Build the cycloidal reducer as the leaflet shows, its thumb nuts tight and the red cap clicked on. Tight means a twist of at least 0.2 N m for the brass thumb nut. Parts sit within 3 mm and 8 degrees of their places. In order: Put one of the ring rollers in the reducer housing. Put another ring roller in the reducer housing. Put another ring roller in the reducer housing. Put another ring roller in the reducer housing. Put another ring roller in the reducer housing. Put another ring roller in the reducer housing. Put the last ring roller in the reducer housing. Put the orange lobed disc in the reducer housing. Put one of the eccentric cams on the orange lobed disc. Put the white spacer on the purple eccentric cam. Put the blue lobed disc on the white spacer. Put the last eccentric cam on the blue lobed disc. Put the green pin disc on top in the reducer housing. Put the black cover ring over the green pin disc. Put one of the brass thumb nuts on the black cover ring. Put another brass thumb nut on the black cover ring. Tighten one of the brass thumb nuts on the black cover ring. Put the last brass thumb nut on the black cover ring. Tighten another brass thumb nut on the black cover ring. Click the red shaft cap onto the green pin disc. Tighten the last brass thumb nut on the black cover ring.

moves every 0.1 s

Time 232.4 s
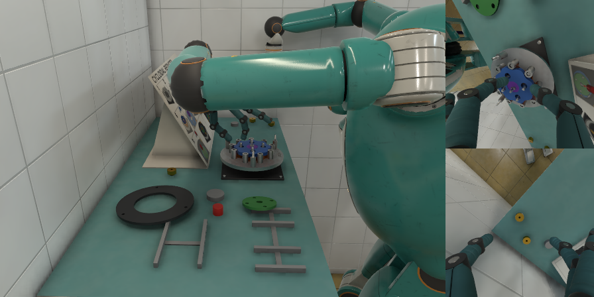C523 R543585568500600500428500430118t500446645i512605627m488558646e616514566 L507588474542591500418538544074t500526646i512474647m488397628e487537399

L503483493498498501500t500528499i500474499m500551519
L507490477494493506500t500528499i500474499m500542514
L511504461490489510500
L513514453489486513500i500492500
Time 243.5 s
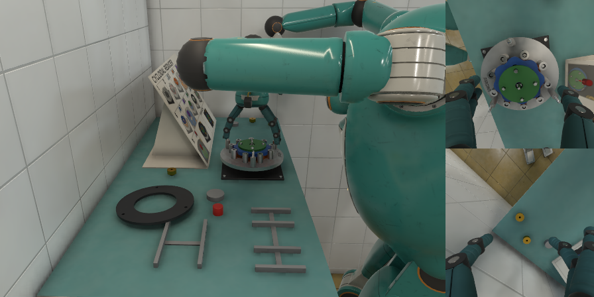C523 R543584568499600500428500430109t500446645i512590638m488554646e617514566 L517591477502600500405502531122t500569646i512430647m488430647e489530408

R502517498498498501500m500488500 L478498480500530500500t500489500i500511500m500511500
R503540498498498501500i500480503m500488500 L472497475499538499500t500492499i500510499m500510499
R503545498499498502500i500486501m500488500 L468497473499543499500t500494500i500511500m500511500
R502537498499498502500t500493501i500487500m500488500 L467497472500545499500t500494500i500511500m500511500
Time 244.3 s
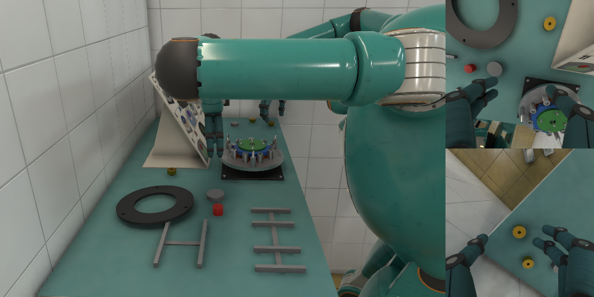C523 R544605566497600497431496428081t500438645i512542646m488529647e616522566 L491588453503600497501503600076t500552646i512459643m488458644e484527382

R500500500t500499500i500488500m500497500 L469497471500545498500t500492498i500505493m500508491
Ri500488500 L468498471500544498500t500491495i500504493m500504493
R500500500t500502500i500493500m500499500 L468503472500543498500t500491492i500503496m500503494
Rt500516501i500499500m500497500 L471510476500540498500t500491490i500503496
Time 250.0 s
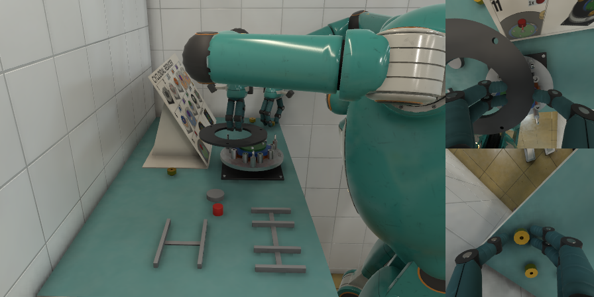C523 R545610567497600497431496428035t500473645i512525646m488526646e616524567 L510588485501600493520506598034t500526629i512475630m488476630e492528416

L525502530500488502500
L519505523500490501500
L512507514500493501500
L505507506
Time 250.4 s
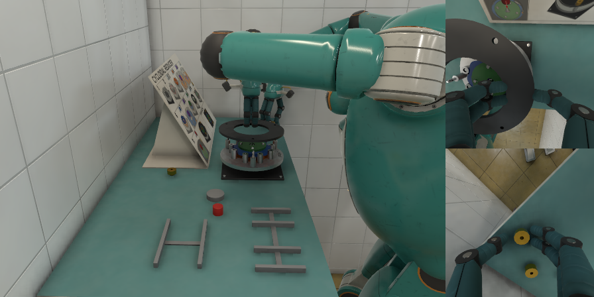C523 R545610567497600497431496428035t500473645i512525646m488526646e616525567 L518590495499600493504507600034t500526629i512475630m488476630e498529427

L501505502
hold
hold
hold
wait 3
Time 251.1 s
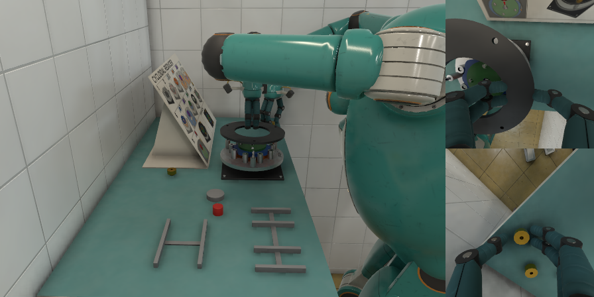C523 R545610567497600497431496428035t500473645i512525646m488526646e616524567 L519591496499600493504507600034t500526629i512475630m488476630e499529428

L501503500501501499500
L502506501502501498500
L502507501502501498500
L501507501
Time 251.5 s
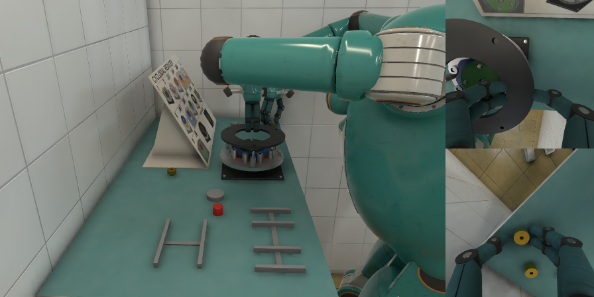C523 R545610567497600497431496428035t500473645i512525646m488526646e616525567 L519593496501600496506504600034t500526629i512475630m488476630e498531427

L500505500
L500503500
hold
hold
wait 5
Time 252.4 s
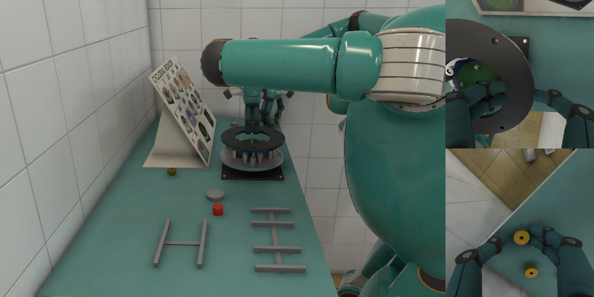C523 R545610567497600497431496428035t500473645i512525646m488526646e616524567 L519595496501600496506504600034t500526629i512475630m488476630e498532427

L500500500499501500500
L499501499
L500502499
L500502500
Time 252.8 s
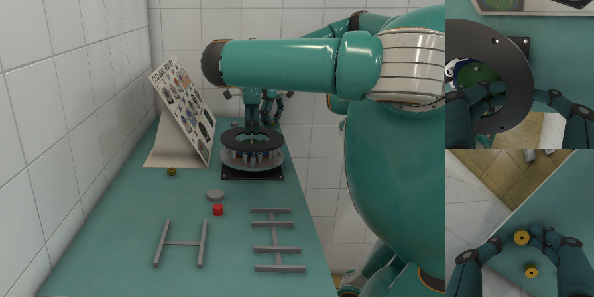C523 R545610567497600497431496428035t500473645i512525646m488526646e616525567 L519595496501600495507505600034t500526629i512475630m488476630e498532427

L500502500
L500502500m500512494
L501503500
L500503500
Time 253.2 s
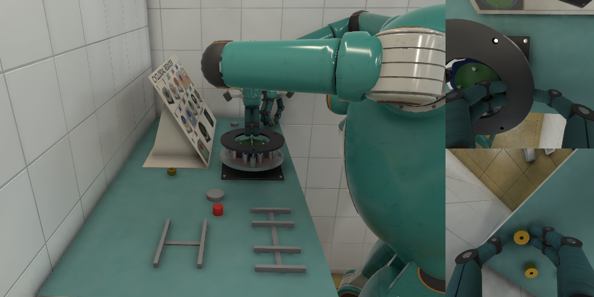C523 R545610567497600497431496428035t500473645i512525646m488526646e616524567 L519597496501600495507505600034t500527629i512475630m488476630e498533427

L500504500
L500504500
L500504500
L500503500
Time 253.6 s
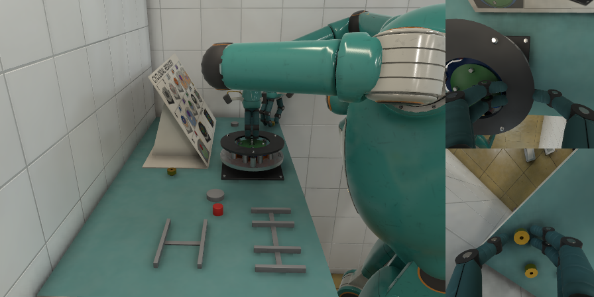C523 R545610567497600497431496428035t500473645i512525646m488526646e616525567 L519599496501600495507505600034t500527629i512475630m488476630e499534427

L500502500
hold
hold
Rt500505500i500495500m500495500 Lt500491497i500509497m500509496
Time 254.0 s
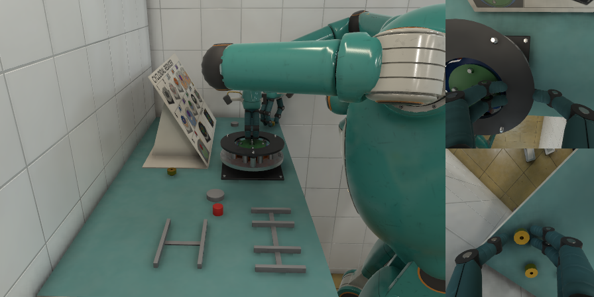C523 R545610567497600497431496428035t500473645i512525646m488526646e616524567 L519599496501600495507505600034t500527629i512475630m488476630e499534427

Rt500509500i500492500m500492500 Lt500497499i500503499m500503499
Rt500506498i500496499m500496499 Lt500501500i500499500m500499500
Rt500503500i500497500m500497500 Lt500502500i500498500m500498500
Rt500504500i500495500m500496500 Lt500505501i500494501m500494501
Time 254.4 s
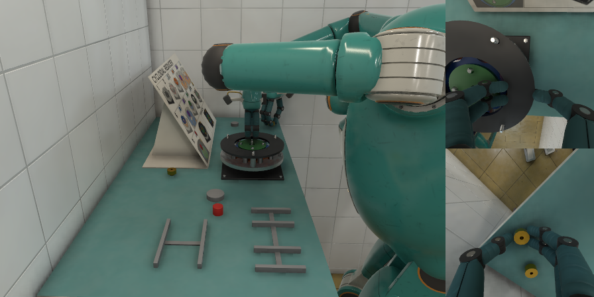C523 R545610567497600497431496428023t500480645i512520646m488520646e616525567 L519599496501600495507505600036t500528629i512475630m488475630e499534427

Rt500503501i500496501 Lt500506500i500493500m500492500
Rt500504500i500496500m500496500 Li500493500m500492500
Ri500498499m500498499 Li500493500
Rt500510496i500492497m500492497 Li500493501m500493501
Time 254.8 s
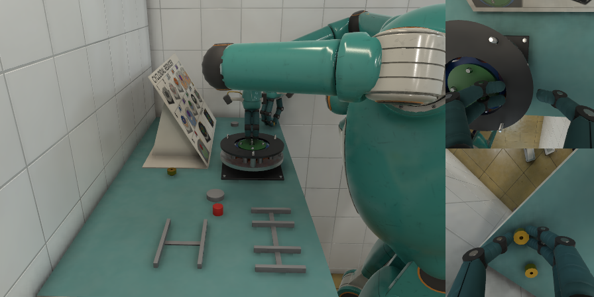C523 R545610567497600497431496428019t500482646i512518647m488518647e616524567 L519599497501600495507505600045t500533629i512471629m488471629e499534427

Rt500517492i500486494m500487495 Li500493502
Rt500519491i500485494m500485495 Li500493502m500493502
Rt500519491i500484494m500484494 L499497498i500493502m500493502
L499494497500500500500i500492502m500492502
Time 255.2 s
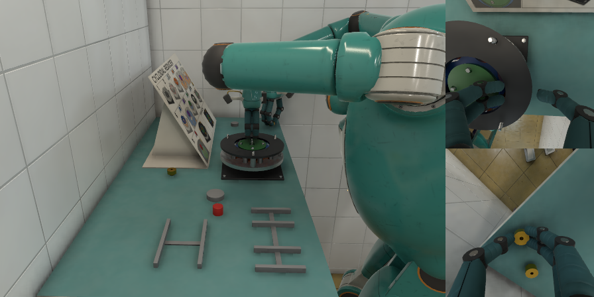C523 R545611567497600497431496428016t500484644i512516646m488517646e616525567 L519598497501600496507504600047t500534629i512470630m488470630e499534427

Rt500519492 L499490497
Rm500484494 L499488496i500492502m500492502
hold
L500498499i500499500m500499500
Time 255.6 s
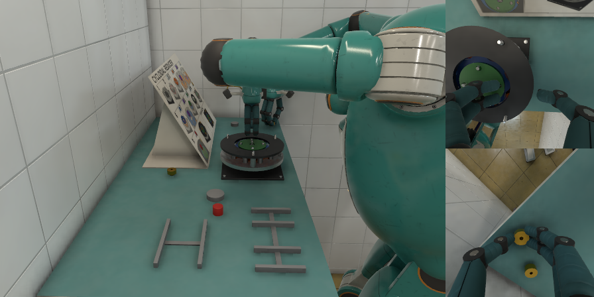C523 R544610567497600497431496428015t500484645i512516646m488517646e616524567 L519595496501600495507504600054t500534629i512463632m488463632e498532427

Li500504499m500504499
R500500500 Li500505499m500505499
hold
hold
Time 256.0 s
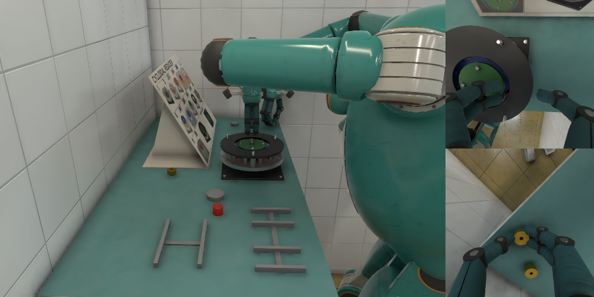C523 R545610567497600497431496428015t500484645i512516646m488517646e616525567 L519595496501600495507505600049t500533629i512467631m488467631e498532427

L500494499
Rt500518492i500486495 L500485499
L500484500
hold
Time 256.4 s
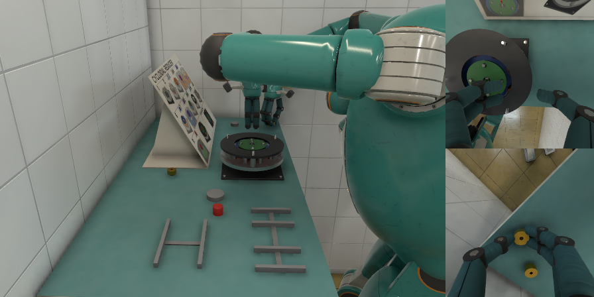C523 R545610567497600497431496428016t500484645i512516646m488517646e616524567 L519589496501600496507504600049t500534629i512467631m488468631e498529427

L499499500
hold
hold
Lt500501503i500499502m500498502
Lt500511511i500489510m500489510
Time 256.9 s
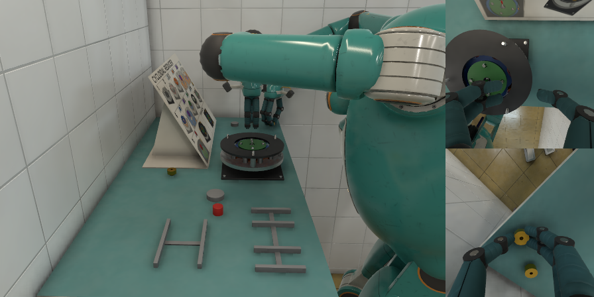C523 R545610567497600497431496428016t500484645i512516646m488517646e616525567 L519589496501600495507505600051t500534630i512467632m488466632e498529427

Lt500525517i500473516m500473516
Lt500532514i500466513m500466513
Lt500530506i500470506m500471506
hold
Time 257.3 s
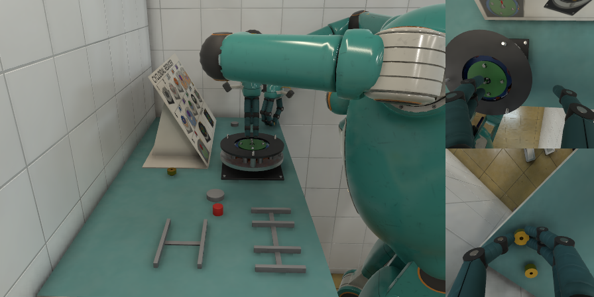C523 R545610567497600497431496428016t500484645i512516646m488517646e616525567 L519590496501600495507504600121t500569646i512430647m488431647e498529427

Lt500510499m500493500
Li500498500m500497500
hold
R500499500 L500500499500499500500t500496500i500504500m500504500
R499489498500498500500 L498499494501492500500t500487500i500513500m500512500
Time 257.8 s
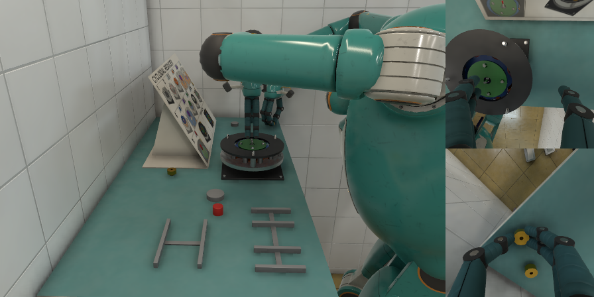C523 R545610567497600497431496427016t500484645i512516646m488517646e616524567 L519590495502600496505504600126t500573646i512428647m488428647e498529426

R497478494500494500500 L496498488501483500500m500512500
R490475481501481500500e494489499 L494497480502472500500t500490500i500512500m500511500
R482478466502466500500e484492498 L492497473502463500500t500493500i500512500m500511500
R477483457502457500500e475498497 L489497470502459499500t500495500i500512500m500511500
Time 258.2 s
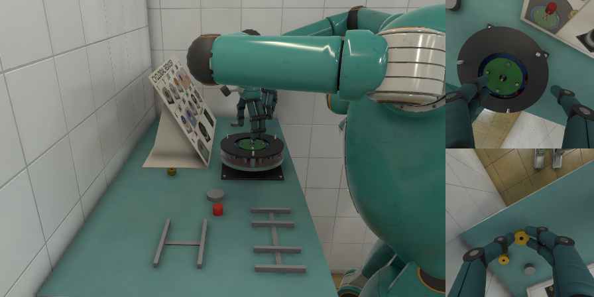C523 R539600556497600498463497407016t500484645i512516646m488517646e613521566 L516588486502600500459501591099t500560646i512444647m488443647e492529417

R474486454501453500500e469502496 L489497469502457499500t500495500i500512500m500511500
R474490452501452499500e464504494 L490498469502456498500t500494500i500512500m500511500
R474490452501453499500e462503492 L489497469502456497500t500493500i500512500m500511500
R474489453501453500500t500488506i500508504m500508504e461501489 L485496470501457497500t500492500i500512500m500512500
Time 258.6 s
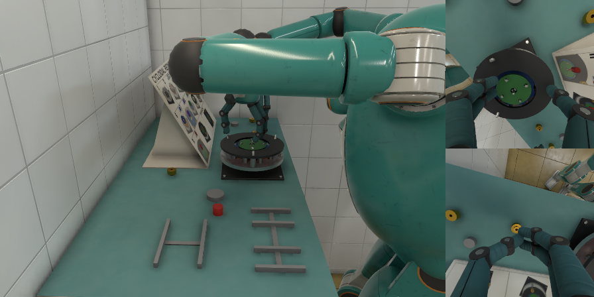C523 R528595535500600499534499406000t500498639i512505643m488505642e598522564 L511587473504600506412501547078t500553646i512458647m488456647e486529400

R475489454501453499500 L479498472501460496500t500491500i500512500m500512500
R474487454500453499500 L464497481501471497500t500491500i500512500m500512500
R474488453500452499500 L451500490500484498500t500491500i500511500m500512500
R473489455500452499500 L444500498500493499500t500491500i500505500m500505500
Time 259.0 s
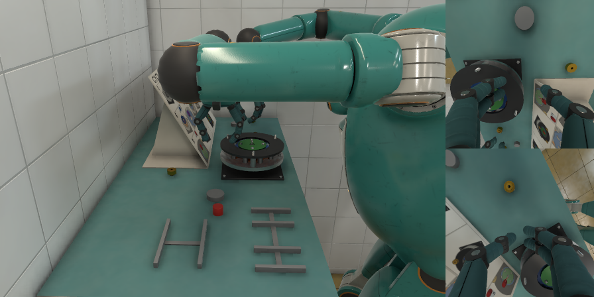C523 R516589515502600500588499452012t500485645i512514647m488514646e580523556 L494586466505600508401504511055t500542646i512471647m488469647e484529387

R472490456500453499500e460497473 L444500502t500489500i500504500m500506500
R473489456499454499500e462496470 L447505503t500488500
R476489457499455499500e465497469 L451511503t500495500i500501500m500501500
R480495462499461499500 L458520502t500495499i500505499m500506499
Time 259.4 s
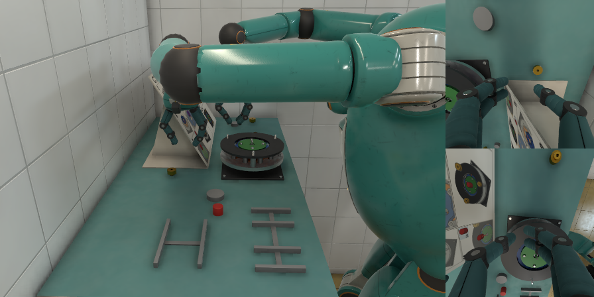C523 R505585496504600501598496519012t500485645i512514647m488514646e563521543 L471590467506599508401505510042t500532646i512473647m488473647e484530388

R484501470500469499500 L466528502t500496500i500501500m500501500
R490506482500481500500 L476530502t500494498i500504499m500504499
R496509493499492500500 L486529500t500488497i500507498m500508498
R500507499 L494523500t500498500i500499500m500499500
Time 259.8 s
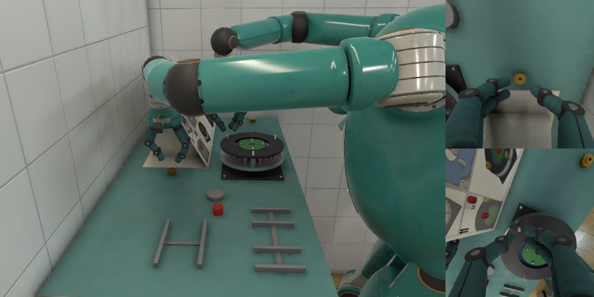C523 R501588489505600501591495542012t500485645i512514647m488514646e556524536 L462602467506600508401505511028t500524644i512479645m488479646e485536392

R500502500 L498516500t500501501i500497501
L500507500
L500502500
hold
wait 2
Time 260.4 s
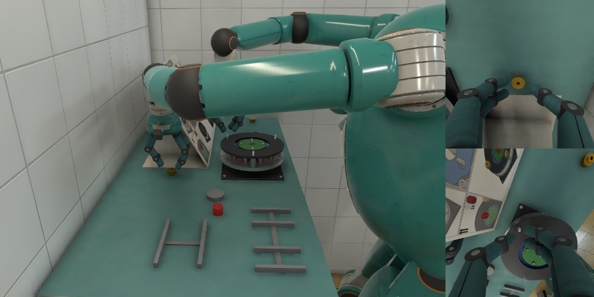C523 R501588489504600501591496542012t500485645i512514647m488514646e556524536 L461605467505600508401504511035t500527645i512475647m488474646e486539393

R502492504500506501500t500492500i500508500m500508500
R504484508500514501500t500490500i500510500m500510500
R508486516500527502500
R512494523499539503500e521493522
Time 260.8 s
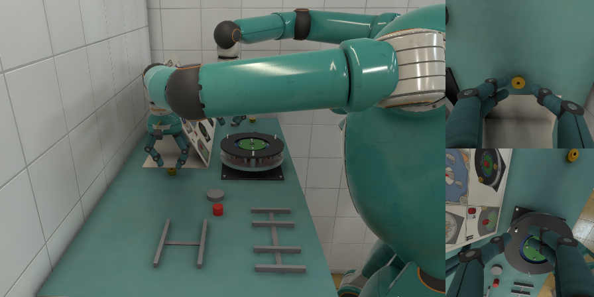C523 R503583493502600500598498520029t500477646i512522647m488522646e560521540 L461605467505600508401504511035t500527645i512475647m488474646e486538393

R514498528498544503500e525494524
R514497529498545502500e526495523
R514497528497546502500e527497522
R514498526497546502500e528498520
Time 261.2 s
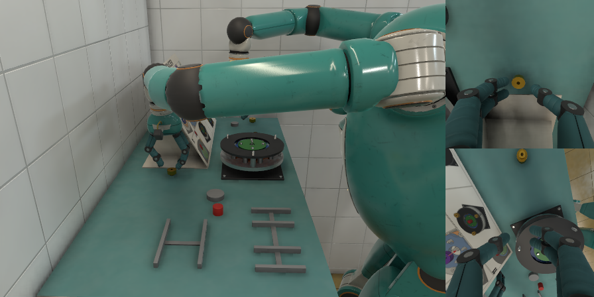C523 R509582505497600497589501454032t500475645i512524647m488524646e571519550 L461605467505600508401504511035t500527645i512475647m488474646e486539393

R514498526496546501500e528497518
R513498526495546501500e529497517
R513502525494546501500e529499516
R511501522493545502500
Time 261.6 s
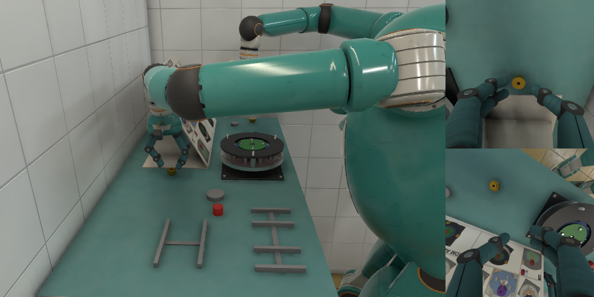C523 R515582516491599494538497407032t500475645i512524647m488524646e584518558 L461605467505600508401504511035t500527645i512475647m488474646e486539393

R512503520491544502500
R512505519489543502500
R510508516487542502500
R508509514486541502500e529501508
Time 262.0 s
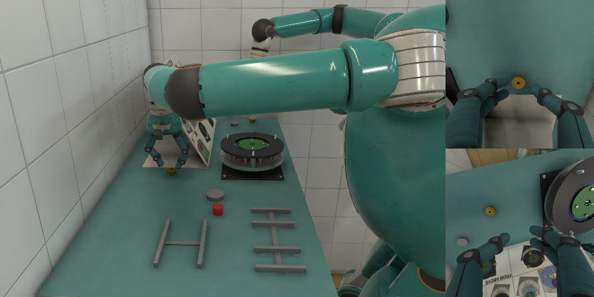C523 R520584524482597486474482405032t500475645i512524647m488524646e598520563 L461605467505600508401504511035t500527645i512475647m488474646e486539393

R507509513485540502500
R506509513484539502500
R507510512482538501500
R507510512480536500500
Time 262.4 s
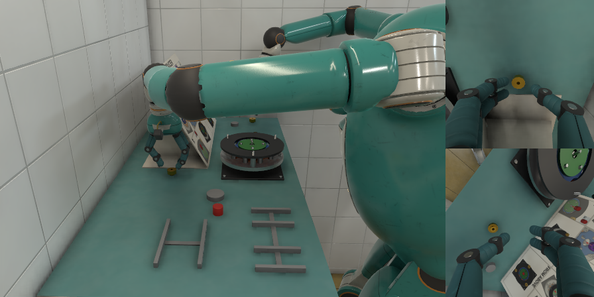C523 R522588530468592478427461443032t500475645i512524647m488524646e610521566 L461605467505600508401504511035t500527645i512475647m488474646e486539393

R507511511479534500500
R506512511479532500500
R506511510478529500500e521501500
R506511509477527500500
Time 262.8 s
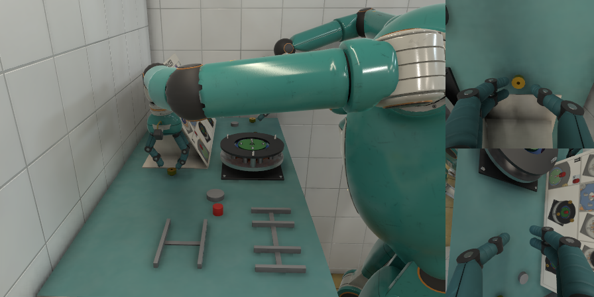C523 R525592534455583467412452499032t500475645i512524647m488524646e621522567 L461605467505600508401504511035t500527645i512475647m488474646e486538393

R505512508477524500500
R504513507478520501500
R503512505479516503500
R503512504479514505500
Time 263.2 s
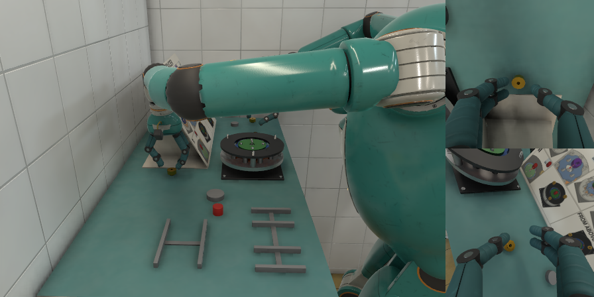C523 R526597537442570457419458542032t500475645i512524647m488524646e628526566 L461605467505600508401504511035t500527645i512475647m488474646e486538393

R503513503480511506500
R502514502481508506500
R501512502483506506500e516541494
R501510501485505506500e515541492
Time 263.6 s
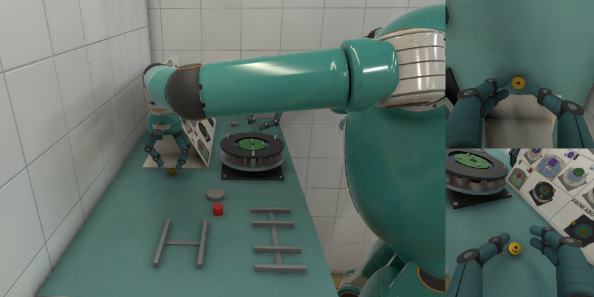C523 R527602538431551449430467563032t500475645i512524647m488524646e635541565 L461605467505600508401504511035t500527645i512475647m488474646e486538393

R502508501489504504500e511530493
R500505501493503503500
hold
R500500500499500500500
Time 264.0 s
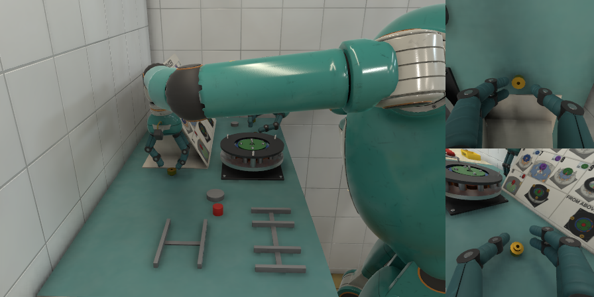C523 R527605538426541447434472570032t500475645i512524647m488524646e638550563 L461605467505600508401504511035t500527645i512475647m488474646e486539393

hold
hold
hold
hold
R500503500500497500500
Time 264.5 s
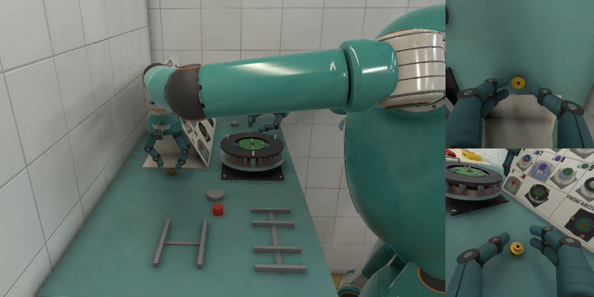C523 R527604538427541446433472569032t500475645i512524647m488524646e638550563 L461605467505600508401504511035t500527645i512475647m488474646e486539393

R500506500500495500500e495511498
R500509501500495500500e494515497
R500511501500495500500e494514497
R500510500e495513497
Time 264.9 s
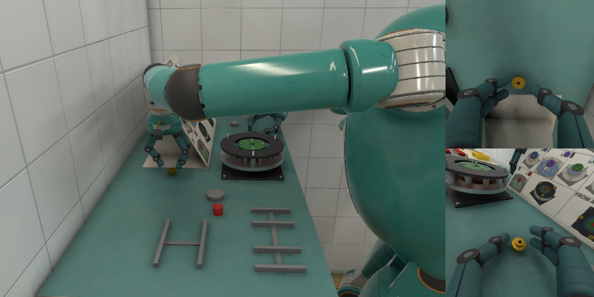C523 R527609538431541440428472564032t500475645i512524647m488524646e635555562 L461605467505600508401504511035t500527645i512475647m488474646e486539393

R500509500500499500500e498510497
Re500506498
hold
hold
R500500500
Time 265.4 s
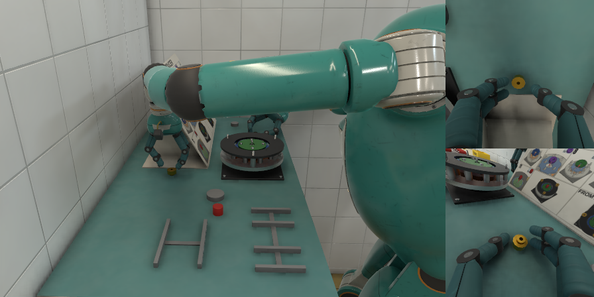C523 R527610538431541440428472564032t500475645i512524647m488524646e635558561 L461605467505600508401504511035t500527645i512475647m488474646e486539393

Rt500504500i500495500m500497500
Rt500505500m500496500
Rt500505500i500495500m500496500
Rt500505500i500495500m500496500e501504498
Rt500505500i500495500m500496500
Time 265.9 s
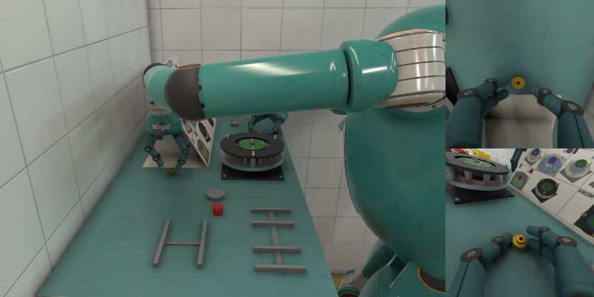C523 R527610538431541440428472564022t500480645i512519647m488520646e635559560 L461605467505600508401504511035t500527645i512475647m488474646e486539393

Rt500505500i500495500m500496500
R500501500t500500499i500495500m500501500
R500501500t500499500i500495500m500501500
Ri500495500
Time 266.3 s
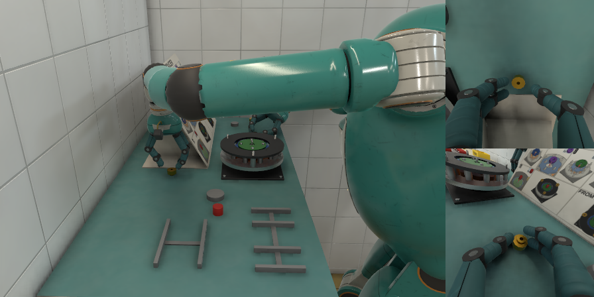C523 R527610538431541440428472564018t500482645i512513647m488520647e636559560 L461605467505600508401504511035t500527645i512475647m488474646e486539393

R500501500i500494500e501506498
Ri500494500e501508497
Ri500494500
Rt500503499i500498499m500498499
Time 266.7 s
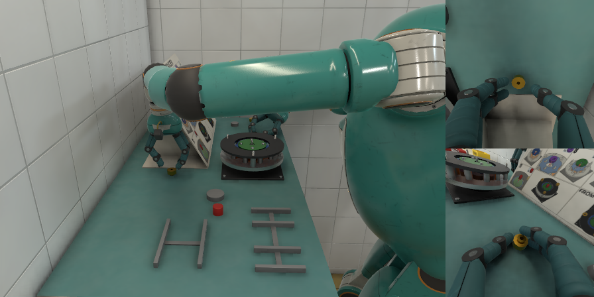C523 R527611538431541440428472564016t500481646i512507647m488521647e636561559 L461605467505600508401504511035t500527645i512475647m488474646e486539393

Rt500507498i500497498m500495499
Rt500508498i500497498m500494499
Rm500494499
Rm500493498
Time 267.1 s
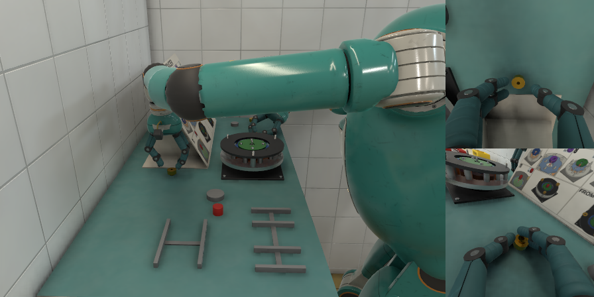C523 R527611538431541440428472564011t500485645i512504645m488520647e636561559 L461605467505600508401504511035t500527645i512475647m488474646e486539393

R500499500t500505498i500498499m500492497
R499492500m500491497
R499486500502500498500t500506498
R499487499506500494500m500492498
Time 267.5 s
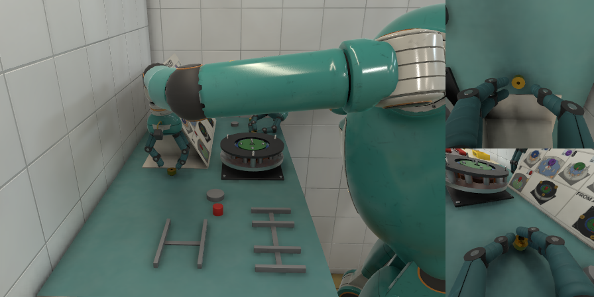C523 R527608538432543440428472563010t500484645i512502644m488520646e636558560 L461605467505600508401504511035t500527645i512475647m488474646e486539393

R499492499509500490500i500499500
R499496498511500488500
R498498499512500487500m500491498
R498499499512500487500t500507497
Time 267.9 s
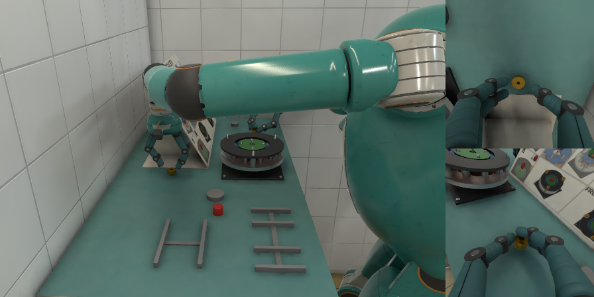C523 R527606538441562449423475559009t500485645i512501644m488520647e632545565 L461605467505600508401504511035t500527645i512475647m488474646e486539393

R498499499512500486500i500499499m500490497
R499499499513500486500
R499499499513500487500
R499499499512500487500
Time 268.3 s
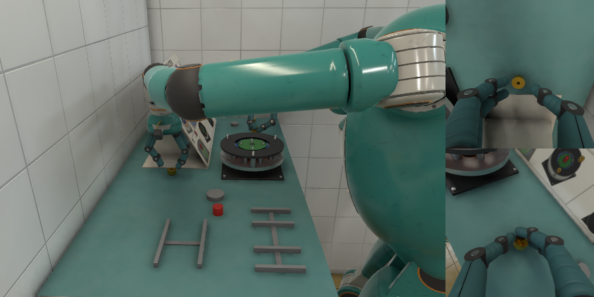C523 R526606538455581463419480555008t500485645i512500644m488520647e624536566 L461605467505600508401504511035t500527645i512475647m488474646e486539393

R498499498512500486500
R497499497512500486500
R497499498513500486500e471494498
R498500498513500487500
